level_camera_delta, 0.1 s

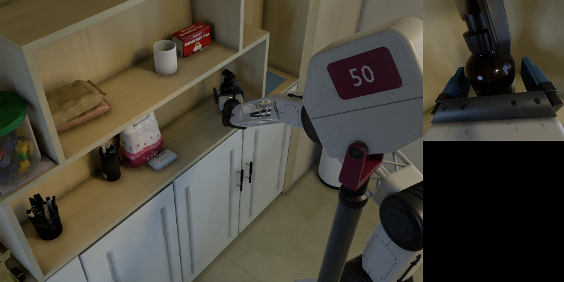R 54 1120 1613, -18 0 98, 98 0 18, 94. Camera 1222, -1 66 75, 100 1 0

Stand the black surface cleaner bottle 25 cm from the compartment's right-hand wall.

R505497470500500500500
